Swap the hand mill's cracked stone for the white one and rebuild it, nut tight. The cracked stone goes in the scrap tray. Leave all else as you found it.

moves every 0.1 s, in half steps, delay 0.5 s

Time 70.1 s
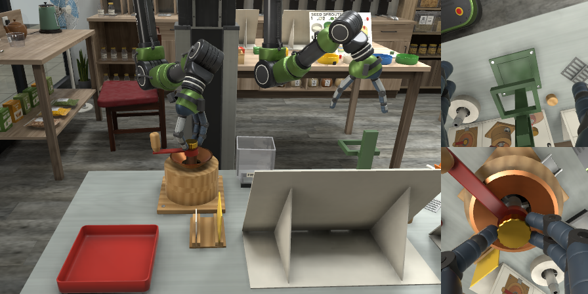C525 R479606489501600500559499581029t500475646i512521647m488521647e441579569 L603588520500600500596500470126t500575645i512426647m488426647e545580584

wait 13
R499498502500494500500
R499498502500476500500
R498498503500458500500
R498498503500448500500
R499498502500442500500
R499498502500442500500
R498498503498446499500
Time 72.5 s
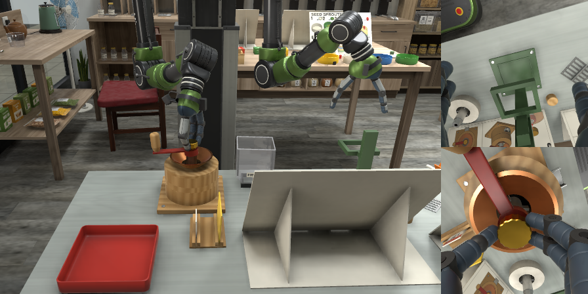C525 R479606489500600502530498595028t500476645i512521647m488520647e439579572 L603588520500600500596500470126t500575645i512426647m488426647e545580584

hold
hold
R499498502
R499496502
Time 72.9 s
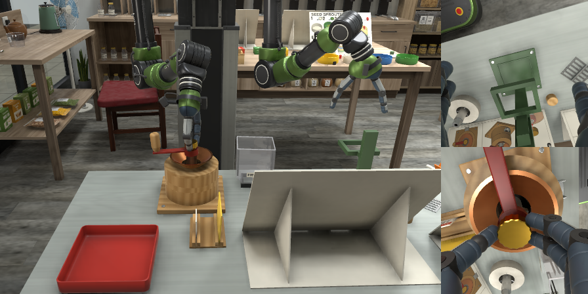C525 R479606489501600501511498599028t500476645i512520647m488520647e437580574 L603588520500600500596500470126t500575645i512426647m488426647e545580584

hold
hold
R499494502
hold
R499498502
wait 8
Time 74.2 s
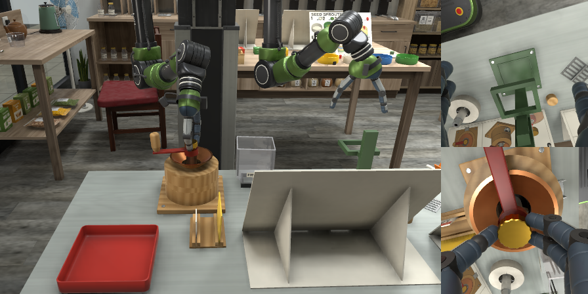C525 R479606489501600502511498599029t500475646i512521647m488521647e437580574 L603588520500600500596500470126t500575645i512426647m488426647e545580584

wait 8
Rt500505499i500496499m500496499
Rt500501500i500499500m500499500
Rt500499500i500501500m500501500
Rt500497500i500503500m500503500
R499500502t500496500i500504500m500504500
Rt500495500i500506500m500507500
Rt500498500
Rm500503500
hold
hold
hold
hold
hold
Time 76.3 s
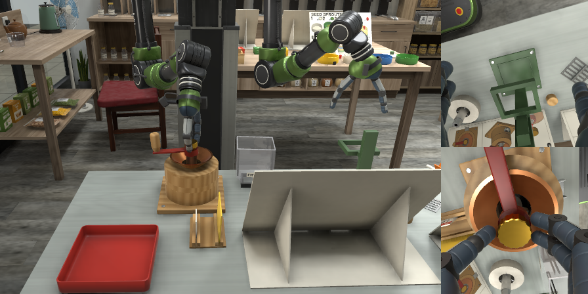C525 R479606489501600502511498599040t500470645i512527647m488527647e437580574 L603588520500600500596500470126t500575645i512426647m488426647e545580584

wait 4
R499498502500508500500
R499498502500526500500
R499498502500542500500
R499498502500554500500
R499500502500558500500
R499500502500558500500
R497498501500552500500
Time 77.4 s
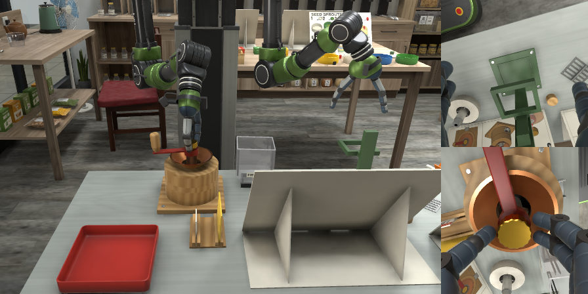C525 R479606489501600502513498599040t500471645i512528647m488528647e437580574 L603588520500600500596500470126t500575645i512426647m488426647e545580584

R497498501500534500500
hold
hold
hold
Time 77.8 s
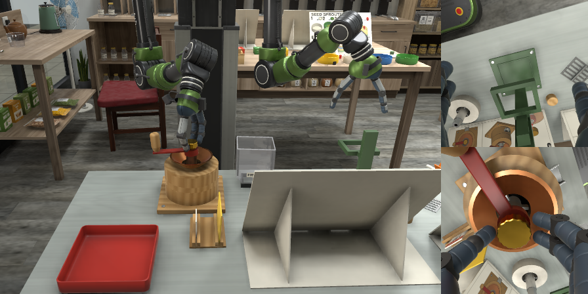C525 R479606489502600501543498590040t500471645i512528647m488528647e439579572 L603588520500600500596500470126t500575645i512426647m488426647e545580584

hold
hold
hold
Rt500505500i500494499m500494499
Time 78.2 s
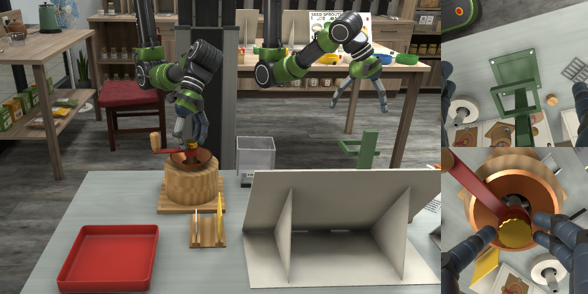C525 R479606489502600501559498581040t500471645i512528647m488528647e441579569 L603588520500600500596500470126t500575645i512426647m488426647e545580584

hold
Rt500505500i500494500m500494500
Rt500505500i500495500m500495500
Rt500500499i500495500m500495500
Rt500501500i500499500m500499500
Rt500504499i500497499m500497499
Rt500508498i500495498m500495498
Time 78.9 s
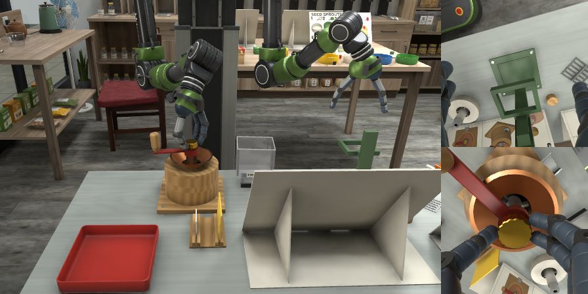C525 R479606489502600501559498581032t500474646i512523646m488524646e441579569 L603588520500600500596500470126t500575645i512426647m488426647e545580584

Rt500509497i500494498m500494498
hold
Rt500508498
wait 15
R498500503500494500500
R498500503500476500500
R499500502500458500500
R499498502500446500500
R499498502500440500500
R498498503498440499500
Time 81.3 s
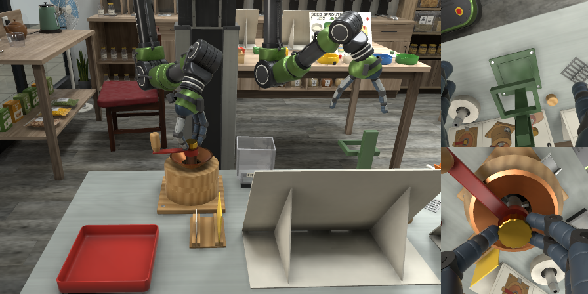C525 R479606489502600501559498581028t500476645i512521647m488521647e441579569 L603588520500600500596500470126t500575645i512426647m488426647e545580584

R498498503498448499500
R499498502498466499500
hold
hold
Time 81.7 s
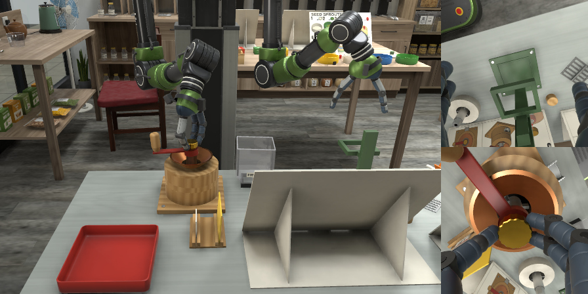C525 R479606489502600502542498591028t500476645i512521646m488521646e439579571 L603588520500600500596500470126t500575645i512426647m488426647e545580584

hold
hold
hold
hold
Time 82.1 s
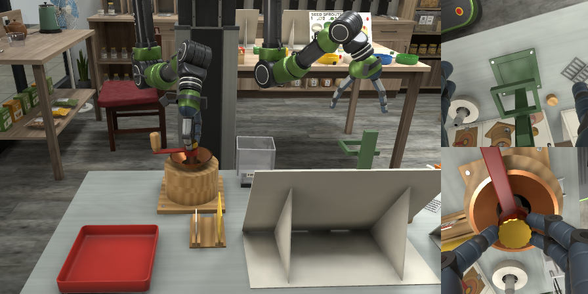C525 R479606489501600502513498599028t500476645i512521646m488521646e437580574 L603588520500600500596500470126t500575645i512426647m488426647e545580584

hold
R499496502
hold
hold
R499494502
hold
R499498502
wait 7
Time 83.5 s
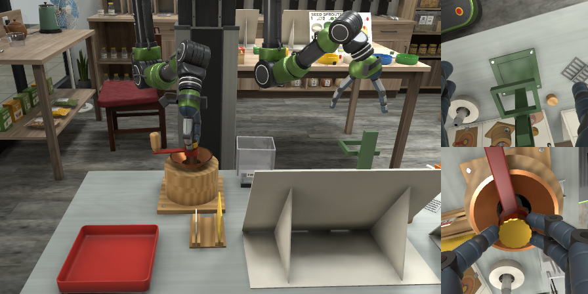C525 R479606489502600502511498599028t500476645i512521647m488521647e437580574 L603588520500600500596500470126t500575645i512426647m488426647e545580584

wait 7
R499500502
hold
hold
Rt500506499i500496499m500496499
Rt500502500i500499500m500499500
Rt500499500i500501500m500501500
Rt500498500i500502500m500502500
Rt500496500i500504500m500504500
Rt500496500i500504500m500504500
Ri500504500m500505500
Ri500503500
hold
hold
hold
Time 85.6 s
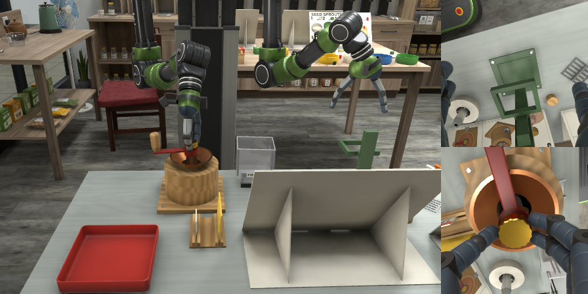C525 R479606489502600502511498599034t500473646i512524647m488524647e437580574 L603588520500600500596500470126t500575645i512426647m488426647e545580584

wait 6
R501498503499506502500
R501498503496514502500
R501498503496524502500
R499498502497532501500
R499498502500536500500
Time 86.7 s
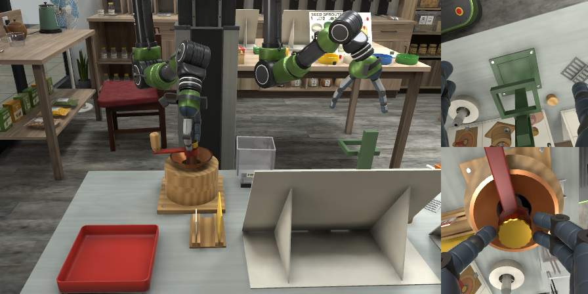C525 R479606489502600502511498599040t500471646i512528647m488528647e437580574 L603588520500600500596500470126t500575645i512426647m488426647e545580584

R497498501500538500500
R497500501500538500500
R497500501500538500500
R499498502500538500500
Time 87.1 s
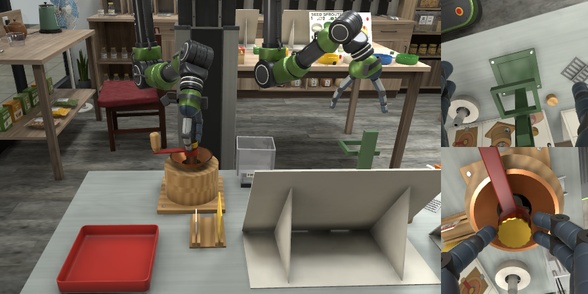C525 R479606489500600500520500598040t500471646i512528647m488528647e437580574 L603588520500600500596500470126t500575645i512426647m488426647e545580584

R498498503502538501500t500499500i500501500m500501500
R498498503502538501500
R499498502500538500500
R501498503500538500500
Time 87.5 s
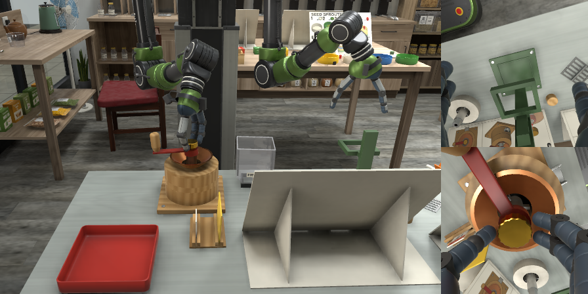C525 R479606489501600500541500591040t500471646i512528647m488528647e439579572 L603588520500600500596500470126t500575645i512426647m488426647e545580584

R499498502500538500500
R499498502500534500500
R498500503500530500500
R498500503500522500500
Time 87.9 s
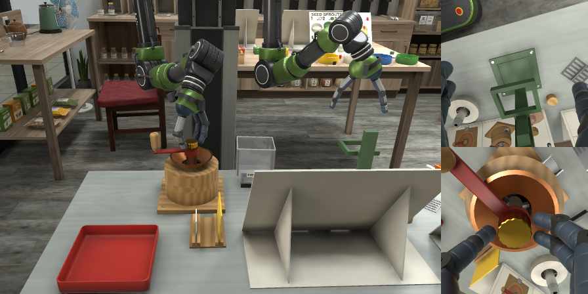C525 R479606489501600500560499580041t500470646i512528647m488529647e441579569 L603588520500600500596500470126t500575645i512426647m488426647e545580584

R498498503500516500500
R499498502500510500500
hold
hold
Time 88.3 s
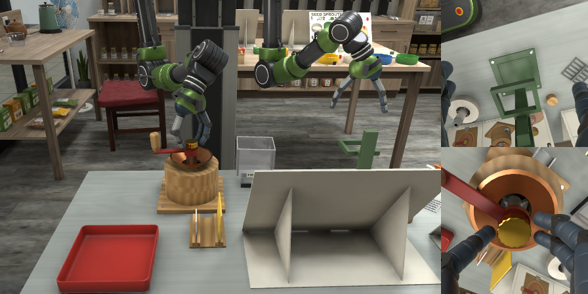C525 R479606489501600500576500565042t500470646i512529647m488529647e443578566 L603588520500600500596500470126t500575645i512426647m488426647e545580584

hold
Rt500505500i500495500m500495500
hold
Rt500505500i500494500m500494500
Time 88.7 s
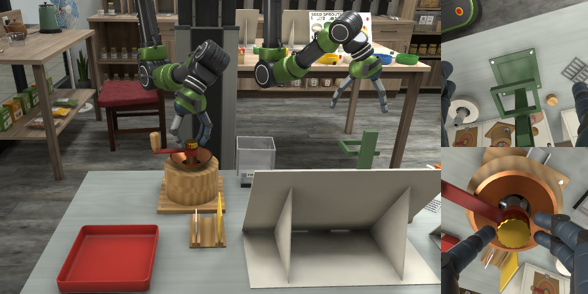C525 R479606489501600500582500557042t500470646i512529647m488529647e444578565 L603588520500600500596500470126t500575645i512426647m488426647e545580584

Rt500501500i500494500m500494500
Ri500494500m500494500
Ri500494500m500494500
Rt500502499i500499499m500499499
Rt500508498i500496498m500496498
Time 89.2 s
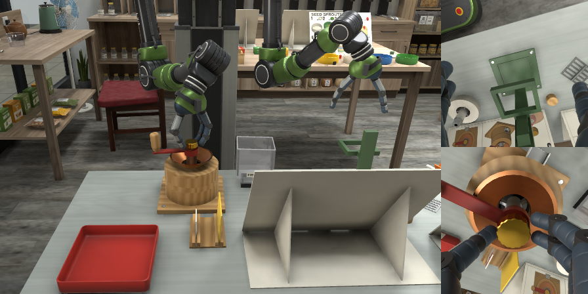C525 R479606489501600500582500557035t500473646i512525647m488525647e444578565 L603588520500600500596500470126t500575645i512426647m488426647e545580584

Rt500515496i500492497m500492497
Rt500517494i500488496m500489496
hold
Rt500515495m500488496
Ri500488496
R498498503500494500500
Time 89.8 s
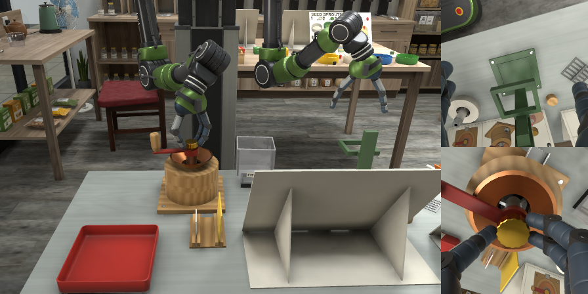C525 R479606489501600500582500557030t500473646i512521647m488521647e444578565 L603588520500600500596500470126t500575645i512426647m488426647e545580584

R498498503500482500500
R498498503499468502500
R498498503499452502500
R498498503500442500500
R499498502500434500500
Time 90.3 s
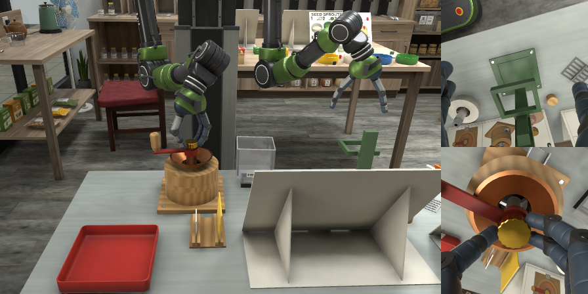C525 R479606489501600500582499557028t500476645i512520646m488520646e444578565 L603588520500600500596500470126t500575645i512426647m488426647e545580584

R499498502500430500500
R499498502498428499500
R499498502498428499500
R499498502498430499500
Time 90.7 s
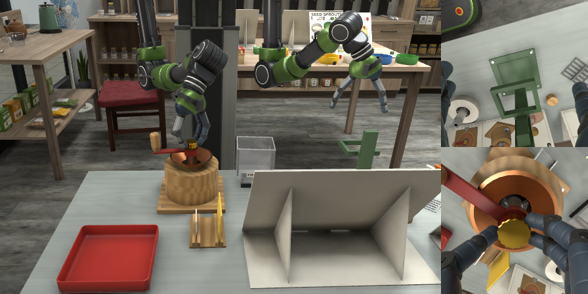C525 R479606489500600500569500573027t500476645i512520646m488520646e443578567 L603588520500600500596500470126t500575645i512426647m488426647e545580584

R499498502498432499500
R499498502498438499500
R499498502498446499500
R499498502498456499500
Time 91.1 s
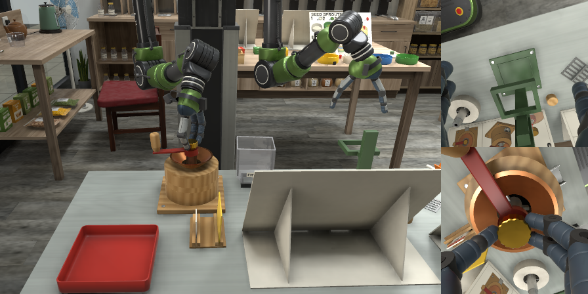C525 R479606489500600501534499594027t500476645i512520646m488520646e439579571 L603588520500600500596500470126t500575645i512426647m488426647e545580584

R499498502500468500500
R501496503
hold
hold
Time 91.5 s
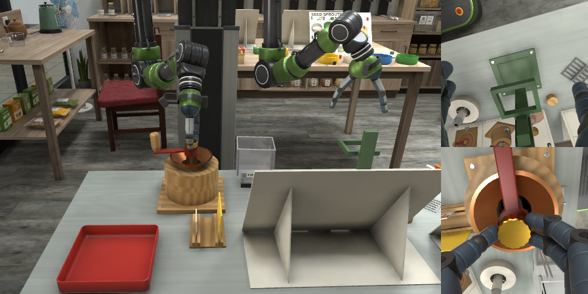C525 R479606489500600500496500600027t500476645i512520646m488520646e436580575 L603588520500600500596500470126t500575645i512426647m488426647e545580584

hold
hold
hold
R499496502
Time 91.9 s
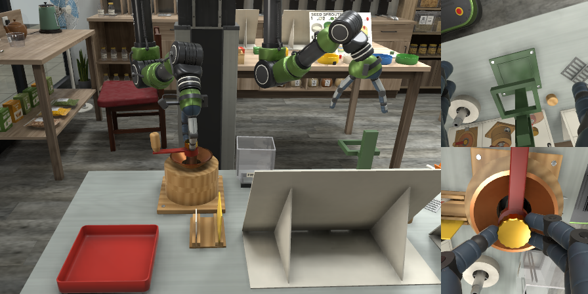C525 R479606489500600501479499598027t500476645i512520646m488520646e435580576 L603588520500600500596500470126t500575645i512426647m488426647e545580584

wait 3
R501498503t500511497i500491498m500492498
Rt500504499i500497499m500497499
Rt500499500i500501500m500501500
Rt500498500i500502500m500502500
Rt500497500i500503500m500503500
Rt500496500i500504500m500504500
Rt500495500i500507500m500507500
Rt500498500
Ri500504500
hold
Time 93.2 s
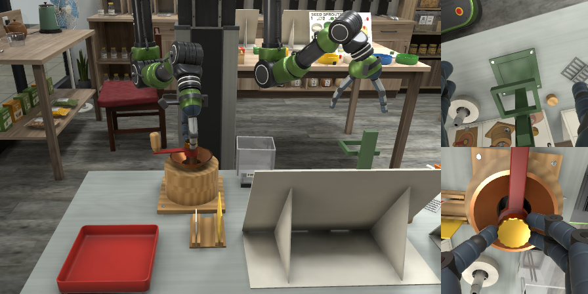C525 R479606489500600500478500598031t500474645i512522647m488521646e435580576 L603588520500600500596500470126t500575645i512426647m488426647e545580584

R497500501500504500500
R497500501498524499500
R496498502500548500500
R498498503500580500500
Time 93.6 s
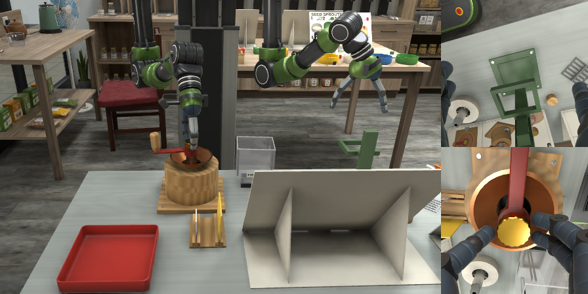C525 R479605489500600500478500598041t500469645i512528647m488527647e435580576 L603588520500600500596500470126t500575645i512426647m488426647e545580584

R499498502500606500500
R500500500500622500500
R500498500499626502500
R500498500499610502500
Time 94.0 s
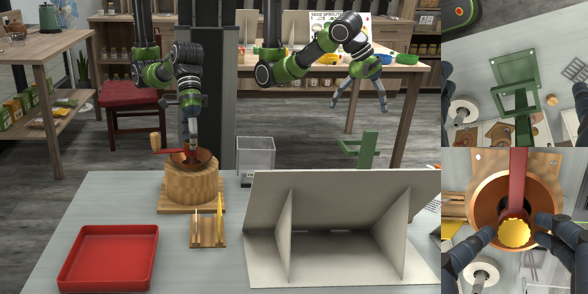C525 R479606489500600500482500598042t500470645i512529647m488529647e435580576 L603588520500600500596500470126t500575645i512426647m488426647e545580584

R500498500499588502500
R499498502499554502500
hold
hold
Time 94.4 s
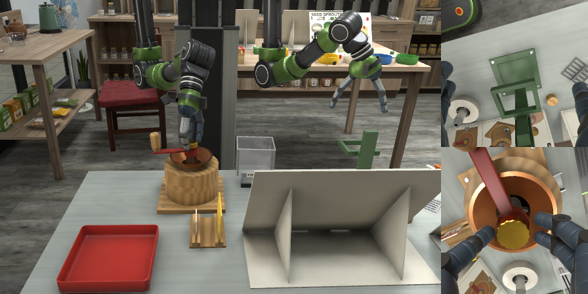C525 R479606489501600501536499593042t500470645i512529647m488529647e438579572 L603588520500600500596500470126t500575645i512426647m488426647e545580584

hold
R499500502
Rt500504500i500495500m500496500
Rm500495500
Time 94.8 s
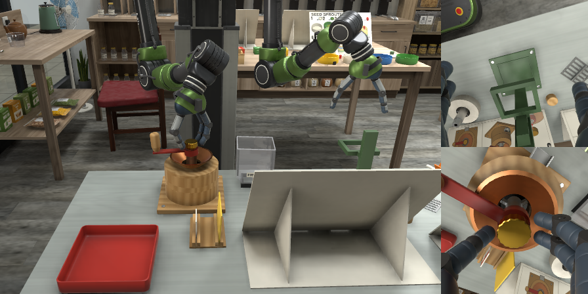C525 R479606489501600500580500560042t500470645i512529647m488529647e444578565 L603588520500600500596500470126t500575645i512426647m488426647e545580584

Rt500504500i500495500
Rt500504500i500495500m500495500
Rt500499500i500495500m500495500
Rt500499500i500495500m500495500
Ri500495500m500495500
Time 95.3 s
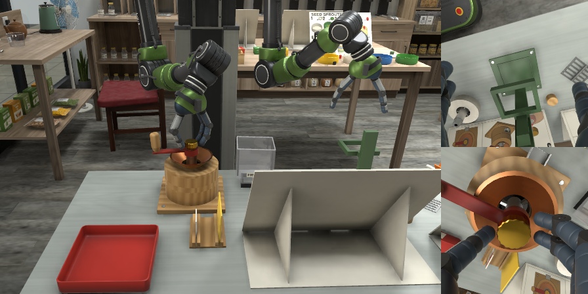C525 R479606489500600500582500558041t500470645i512529647m488528647e444578565 L603588520500600500596500470126t500575645i512426647m488426647e545580584

Rt500502499i500498499m500498499
Rt500509498i500494498m500495498
Rt500514496i500490497m500491497
Rt500515495i500489496m500489496
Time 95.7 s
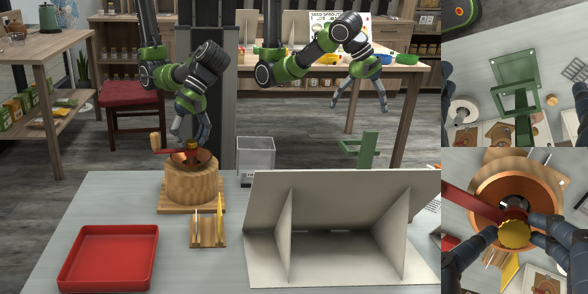C525 R479606489500600500582500558032t500474645i512522647m488522647e444578565 L603588520500600500596500470126t500575645i512426647m488426647e545580584

R499498502500490500500t500514496i500488496m500488496
R499498502500476500500
R499498502500458500500t500509498i500492498m500492498
R499498502500446500500
R499498502500438500500
R497498501498432499500
R497498501498430499500
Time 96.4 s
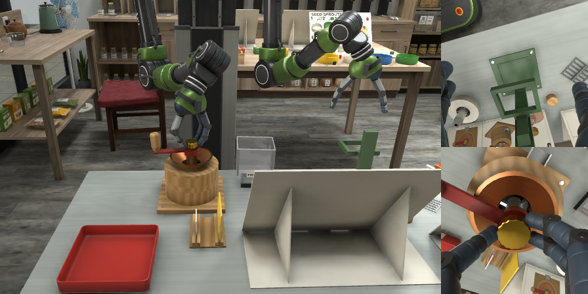C525 R479606489500600500581500559028t500475644i512520646m488520646e444578565 L603588520500600500596500470126t500575645i512426647m488426647e545580584

R499498502498428499500
R499500502498430499500
R499500502498430499500
R499500502500436500500
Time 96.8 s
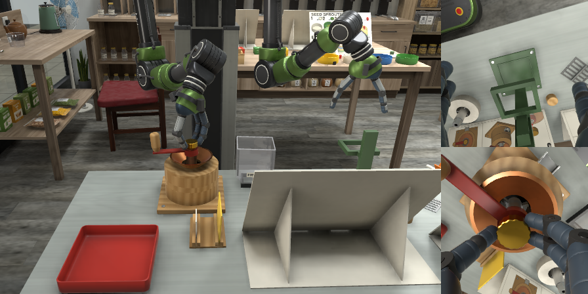C525 R479606489500600501562500579028t500475645i512520647m488520646e442579568 L603588520500600500596500470126t500575645i512426647m488426647e545580584

R499498502500442500500
R501498503500452500500
R501498503498462499500
R501496503499476497500
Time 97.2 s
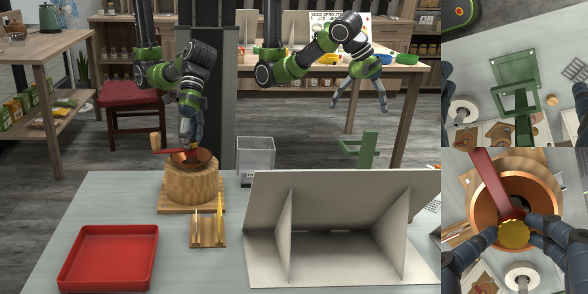C525 R479606489500600500524500597028t500475645i512520647m488520646e438579573 L603588520500600500596500470126t500575645i512426647m488426647e545580584

R501494503t500511497i500490497m500491497
Rt500512497m500490497
R501496503500498500500t500514496i500489496m500489497
Ri500488495m500489496
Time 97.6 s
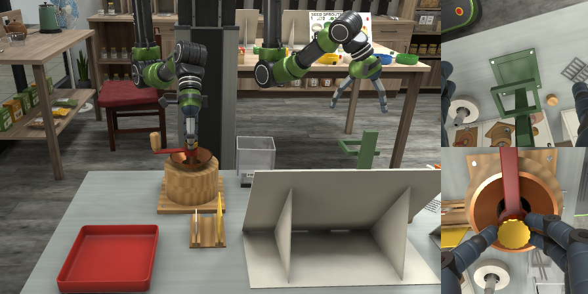C525 R479606489499600500489500599028t500475645i512520647m488520646e435580576 L603588520500600500596500470126t500575645i512426647m488426647e545580584

hold
Ri500488496
hold
hold
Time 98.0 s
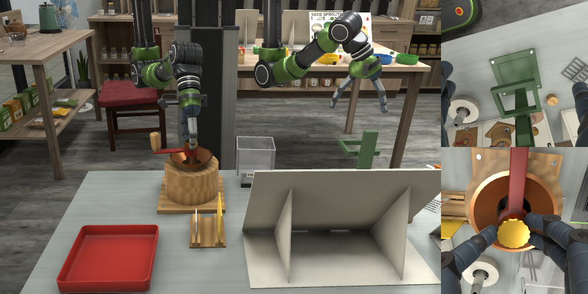C525 R479606489500600500479500598028t500475645i512520647m488520646e435580577 L603588520500600500596500470126t500575645i512426647m488426647e545580584

hold
R501498503t500511497i500491498m500492498
Rt500504499i500497499m500497499
Rt500499500i500501500m500501500
Rt500498500i500502500m500502500
Rt500497500i500503500m500503500
R500500500t500496500i500504500m500504500
Rt500495500i500507500m500507500
Rt500498500
Rt500501500
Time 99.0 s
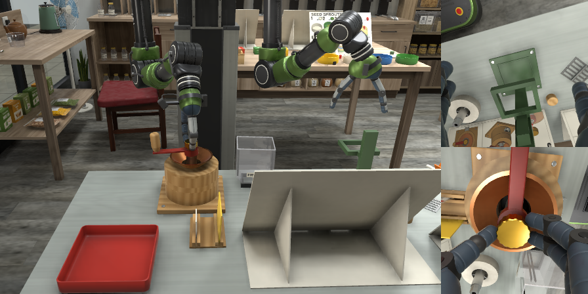C525 R479606489500600500478500598031t500473645i512521647m488521647e435580577 L603588520500600500596500470126t500575645i512426647m488426647e545580584

hold
R498498503500504500500t500501500
R499498502500524500500
R499498502500550500500
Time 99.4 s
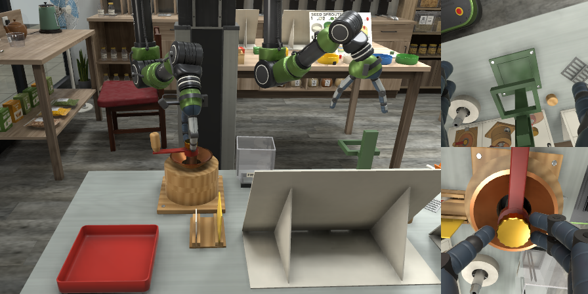C525 R479606489500600500478500598040t500469645i512526647m488526647e435580577 L603588520500600500596500470126t500575645i512426647m488426647e545580584

R499498502500582500500
R499498502500606500500
R499498502499622502500
R500498500499624502500
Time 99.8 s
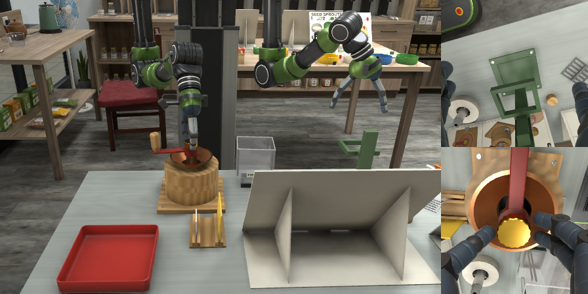C525 R479606489500600500480500598042t500470645i512529647m488529647e435580577 L603588520500600500596500470126t500575645i512426647m488426647e545580584

R500498500499610502500
R500498500499588502500
R499498502499554502500
hold
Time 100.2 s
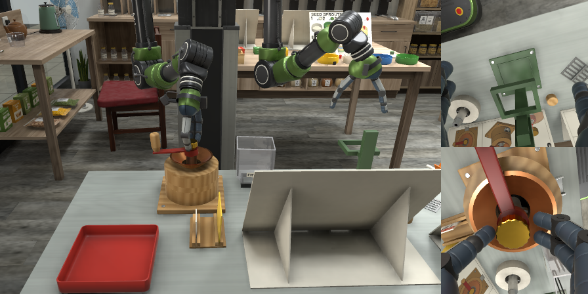C525 R479606489501600501527499596042t500470645i512529647m488529647e437580574 L603588520500600500596500470126t500575645i512426647m488426647e545580584

R498498503500508500500
hold
hold
Rt500504500i500495500m500496500
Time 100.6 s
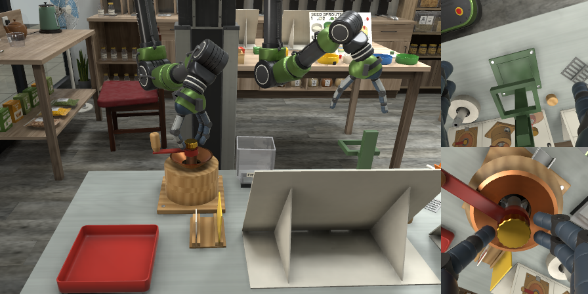C525 R479606489501600500578500563042t500470645i512529647m488529647e443578566 L603588520500600500596500470126t500575645i512426647m488426647e545580584

Ri500494500m500495500
Rt500504500m500495500
Rt500504500i500494500m500495500
Rt500499500i500494500m500495500
Rt500499500i500494500m500495500
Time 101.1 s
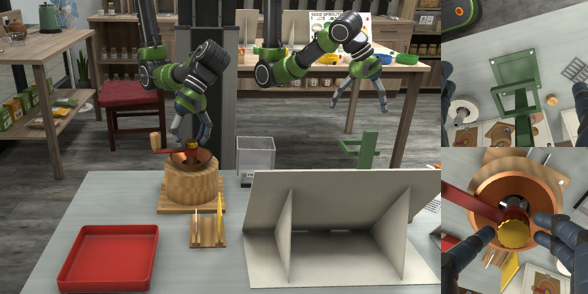C525 R479605489500600499582500557042t500470645i512529647m488529647e444578565 L603588520500600500596500470126t500575645i512426647m488426647e545580584

Ri500497500m500495500
Rt500504499i500497498m500498499
Rt500511497i500493497m500494497
Rt500516495i500489496m500490496
